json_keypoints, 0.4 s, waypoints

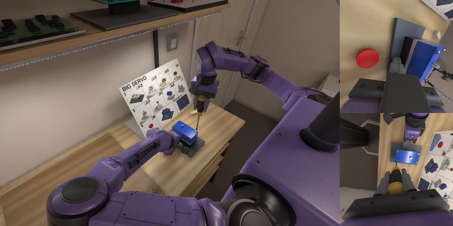R 385 -30 1106, -1 0 -100, 91 41 0, 30. L 418 46 889, 7 -63 -77, 8 -77 64, 0. Base. Camera 108 388 1523, 54 -49 -68, -67 -75 1
{"right": {"points": [385.6, -30.4, 1226.5, 362.3, -40.5, 1106.6, 407.7, -20.3, 1106.4]}, "left": {"points": [409.4, 122.2, 981.7, 418.7, 38.7, 895.4, 417.1, 54.1, 882.7]}, "base": [0.0, 0.0, 0.000]}

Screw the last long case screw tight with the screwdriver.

{"right": {"points": [385.7, -30.3, 1217.2, 367.0, -38.3, 1097.3, 404.0, -21.9, 1097.2]}, "left": {"points": [409.8, 121.7, 978.1, 418.9, 38.6, 891.3, 417.2, 54.1, 878.7]}, "base": [0.0, 0.1, 0.000]}
